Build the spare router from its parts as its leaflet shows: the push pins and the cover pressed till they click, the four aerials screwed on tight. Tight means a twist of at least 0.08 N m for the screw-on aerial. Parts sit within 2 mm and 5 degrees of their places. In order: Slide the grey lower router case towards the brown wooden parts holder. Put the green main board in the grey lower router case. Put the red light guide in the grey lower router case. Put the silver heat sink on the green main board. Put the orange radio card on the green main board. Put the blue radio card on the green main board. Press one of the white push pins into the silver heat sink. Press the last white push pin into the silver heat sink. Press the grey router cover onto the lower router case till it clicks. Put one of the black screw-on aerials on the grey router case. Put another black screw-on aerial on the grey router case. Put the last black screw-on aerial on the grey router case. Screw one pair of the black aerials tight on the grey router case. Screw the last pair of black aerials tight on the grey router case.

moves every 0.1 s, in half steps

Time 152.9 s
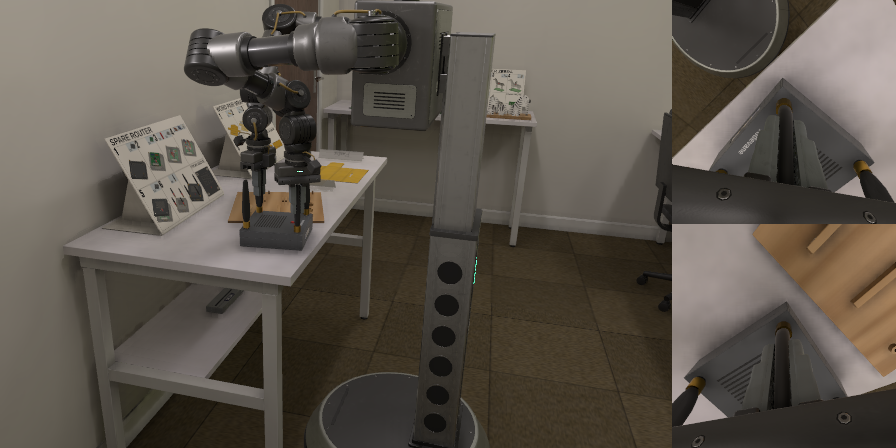C520 R449622650500600500554500584011e462509692 L479622612500600500404500473011e431523587

R500500500500610500500 L500500500500610500500
R500500500500614500500 L500500500498616501500
R501500502500616500500 L500500500498616501500
R501500502500616500500 L500500500500616500500e502496504
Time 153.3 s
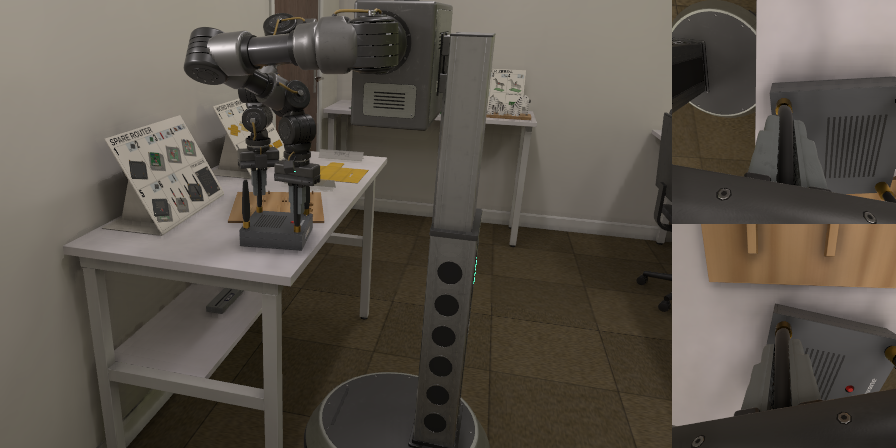C520 R449622650500600500597500522011e462514696 L479622612500600500413500549011e431523587

R501500502500616500500 L500500500500616500500
R500500500500616500500 L500500500500616500500
R500500500500616500500 L500500500501616502500
R500500500500616500500 L502500499501618502500e504496507
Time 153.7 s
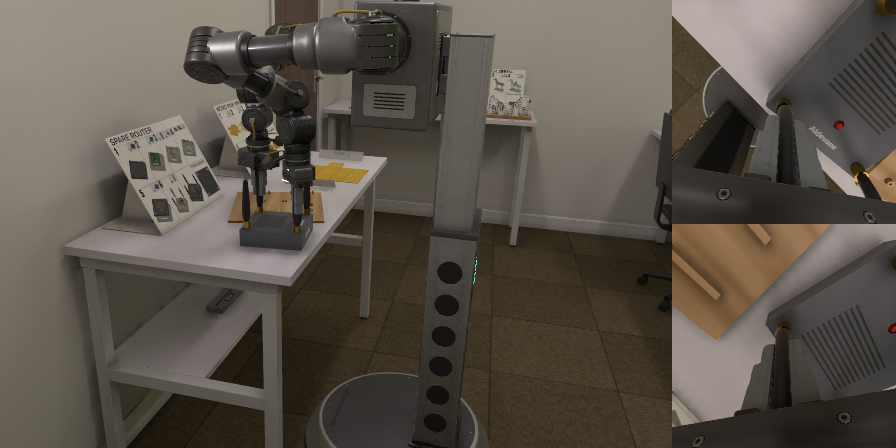C520 R449622650500600500585500447011e463521700 L479622612500600500472500596011e431522587

R502500499500616500500 L500500500501618502500
R502500499500618500500 L500500500500618500500
R502500499500618500500 L500500500500616500500
R501500497500618500500 L500500500501616502500e500496504
